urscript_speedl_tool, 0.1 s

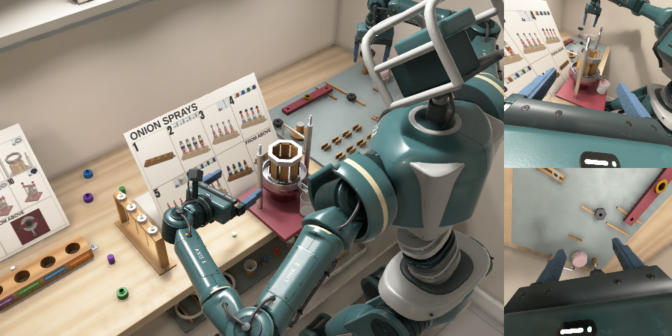R 359 886 1504, 0 99 13, -99 -2 15, 83. L -60 854 893, 57 21 79, 81 0 -58, 109. Base. Camera 1057, -2 67 74, 100 3 0

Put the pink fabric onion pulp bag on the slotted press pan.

speedl(in_tool([-0.161, -0.081, 0.087, -0.03, -0.07, -0.26]), a=5) # right
rq_move(73) # right
speedl(in_tool([0.000, 0.000, 0.000, 0.00, 0.00, 0.00]), a=5) # left
rq_move(3) # left
set_base([0.000, 0.000, 0.00])
